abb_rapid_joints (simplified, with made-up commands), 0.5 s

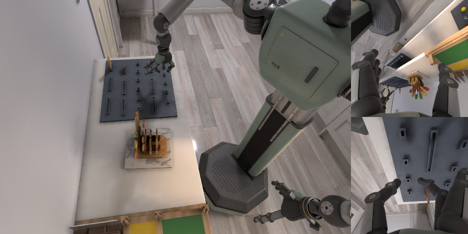R joints 63 97 -93 109 -65 -12 126, 282 -580 109, -6 -12 -99, 90 -43 0, 37, tips 0 -28 145, 23 101 131, 0 26 147, -23 102 129. L joints 92 88 -113 135 -53 -1 -34, 345 268 184, 10 -41 -90, 97 24 0, 126, tips 0 76 145, 23 -74 147, 0 -74 147, -23 -74 147. Torso joints 839. Base. Camera 751 235 954, -34 -48 -81, -85 53 4
T_ROB_R: MoveAbsJ [63.0,97.2,-93.0,108.8,-65.2,-12.5,125.9], v10, fine, tool0;
T_ROB_R: g_MoveTo 36.5;
T_ROB_R: Set_thumb [0.0,-28.3,144.9];
T_ROB_R: Set_index [23.0,100.9,130.7];
T_ROB_R: Set_middle [0.0,26.0,146.8];
T_ROB_R: Set_ring [-23.0,102.5,129.2];
T_ROB_L: MoveAbsJ [92.1,87.9,-112.8,135.0,-53.5,-0.8,-33.8], v10, fine, tool0;
T_ROB_L: g_MoveTo 126.1;
T_ROB_L: Set_thumb [0.0,75.7,144.9];
T_ROB_L: Set_index [23.0,-74.1,146.5];
T_ROB_L: Set_middle [0.0,-74.1,146.5];
T_ROB_L: Set_ring [-23.0,-74.1,146.5];
Set_torso [839.2];
Set_base [0.0,0.0,0.0];

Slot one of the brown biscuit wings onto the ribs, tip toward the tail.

T_ROB_R: g_MoveTo 36.3;
T_ROB_R: Set_thumb [0.0,-27.9,144.8];
T_ROB_R: Set_index [23.0,102.7,129.1];
T_ROB_R: Set_middle [0.0,26.3,147.1];
T_ROB_R: Set_ring [-23.0,102.4,129.3];
T_ROB_L: MoveAbsJ [91.8,93.6,-111.1,131.9,-56.2,3.5,-41.0], v50, fine, tool0;
Set_base [2.9,-37.4,0.1];
